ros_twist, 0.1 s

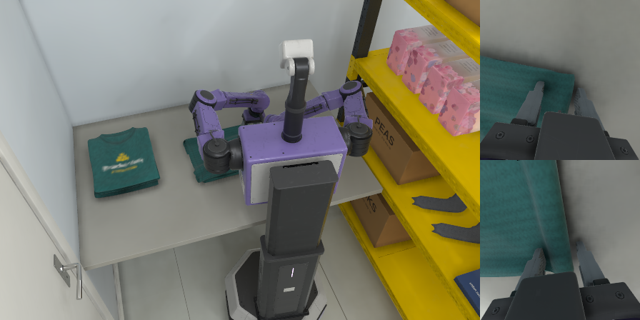R 342 13 18, -3 17 -98, 17 -97 -17, 51. L 548 51 20, 17 20 -96, 18 -97 -17, 50. Base. Camera -885 322 1423, 66 -11 -75, -16 -99 0

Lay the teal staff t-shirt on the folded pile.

right_twist: {linear: {x: 0.000, y: 0.000, z: 0.000}, angular: {x: 0.00, y: 0.00, z: 0.00}}
right_gripper: {position: 0.051}
left_twist: {linear: {x: 0.000, y: 0.000, z: 0.000}, angular: {x: 0.00, y: 0.00, z: 0.00}}
left_gripper: {position: 0.050}
cmd_vel: {linear: {x: 0.000, y: 0.000}, angular: {z: 0.00}}
